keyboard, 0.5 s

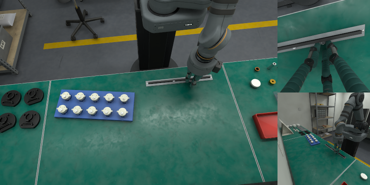R 215 711 375, 0 100 0, 81 0 58, 19. Base. Camera 1528, -4 91 41, 100 4 0

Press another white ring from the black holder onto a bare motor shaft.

> f3 w1 x4
